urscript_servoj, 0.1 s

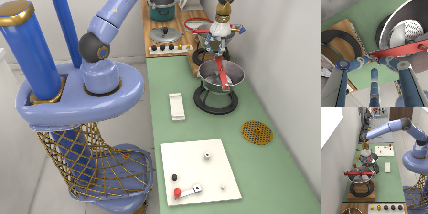R joints -41 46 -40 80 30 65 140, 582 156 195, 1 0 -100, -79 -61 -1, 30, tips 0 -24 147, 18 12 146, -20 11 147. Torso joints 594. Base. Camera 234 -757 755, 6 71 -70, 100 -9 -1
servoj([-0.7186, 0.7943, -0.7012, 1.3896, 0.5274, 1.1387, 2.4360])
rq_move(201)
set_thumb([0.000, -0.024, 0.147])
set_index([0.018, 0.012, 0.146])
set_middle([-0.020, 0.011, 0.147])
set_torso([0.594])
set_base([0.000, 0.000, 0.0000])

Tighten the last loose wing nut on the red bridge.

servoj([-0.7086, 0.7689, -0.6917, 1.3770, 0.5018, 1.1635, 2.3003])
rq_move(193)
set_thumb([0.000, -0.026, 0.147])
set_index([0.022, 0.014, 0.146])
set_middle([-0.022, 0.012, 0.147])
set_base([0.000, 0.000, -0.0001])
